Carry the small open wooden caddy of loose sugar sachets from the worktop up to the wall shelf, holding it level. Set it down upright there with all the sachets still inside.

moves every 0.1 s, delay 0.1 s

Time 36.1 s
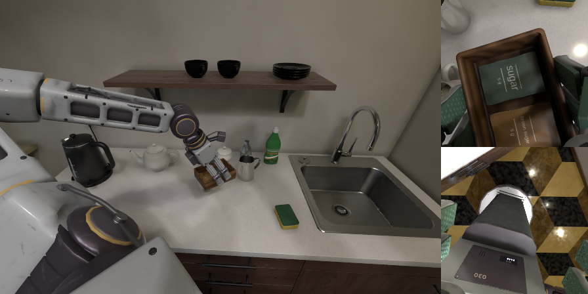C533 R557497281500600500566500425112e590487198 L491602376536591523553500415084e387519313

L485467509500493500500
L483466510500494500500
L483465510500493500500
L483464510500493500500
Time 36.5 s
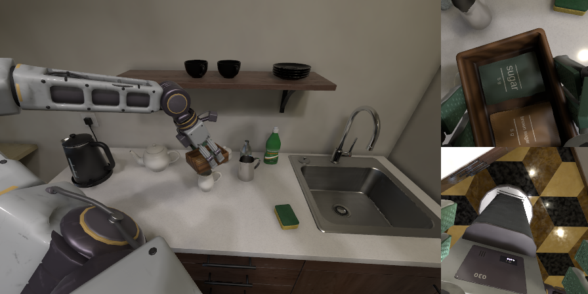C533 R557497281500600500566500425112e590487198 L484588381534590526561500421084e385518306

L482465510500493501500
L482465510500493501500
L481466510500493500500
L480465510501493500500
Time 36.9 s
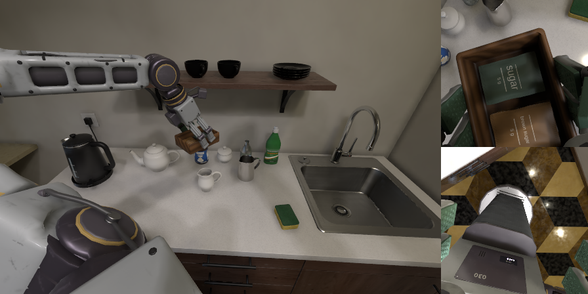C533 R557497281500600500566500425112e590487198 L477573386530591529570500428084e384517301

L480465511501492500500e498504499
L480466513500492500500e497508505
L479467514500493500500e500503505
L477467515500493500500
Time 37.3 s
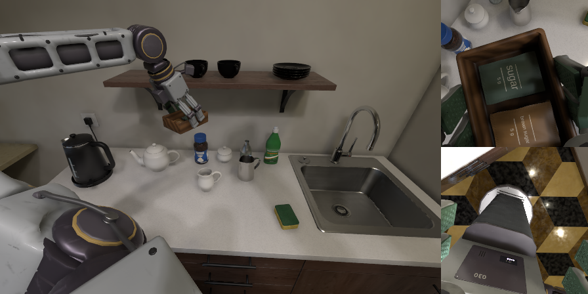C533 R557497281500600500566500425112e590487199 L468559392527591533577500437084e383518301

L476469515500492500500
L476470515501492501500
L476470516501493501500
L476471518500493500500
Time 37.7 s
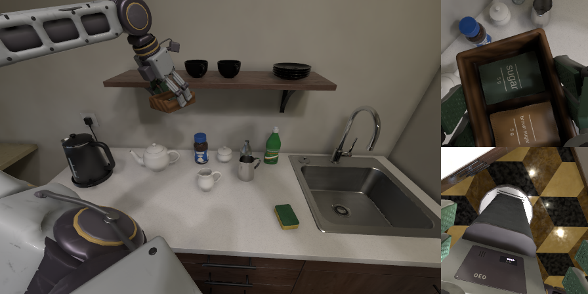C533 R557497281500600500566500425112e590487198 L457546400523591536584500446084e384516301

L477474521500492500500
L478477523501492500500e510490511
L480479525501493500500e511490512
L481480525501493500500
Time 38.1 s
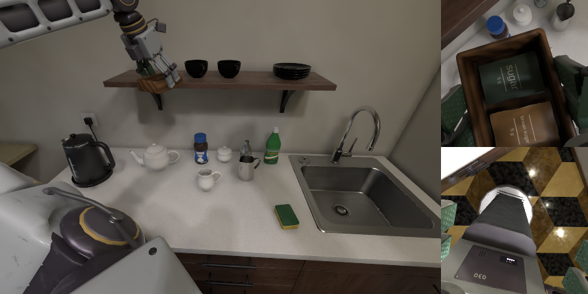C533 R557497281500600500566500425112e590487198 L447536410519591537590499456084e388513306

L481483525501493501500
L480486526501493501500
L481490526501494500500
L483492527501494500500e515496519
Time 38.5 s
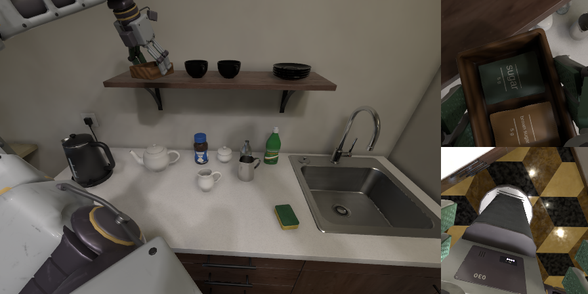C533 R557497281500600500566500425112e590487198 L439530422515591539594500465084e393511313

L486494528501494500500e517495519
L489496527501494500500
L491498527501494500500
L492499526501494501500
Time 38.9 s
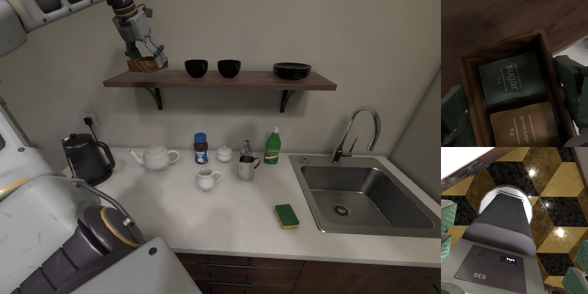C533 R557497281500600500566500425112e590487198 L433528435512591540596499473084e401510322

L492501525501495501500
L493502524501495500500
L494503522501495500500
L495503519502496500500
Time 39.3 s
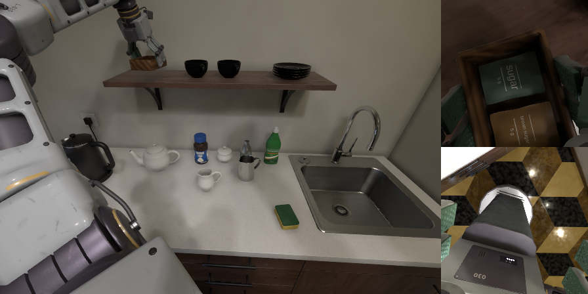C533 R557497281500600500566500425112e590487198 L429530447508591540598500481084e408510330

L496503518502496500500
L497503517501496500500
L498504515500496500500
L499504513501497500500
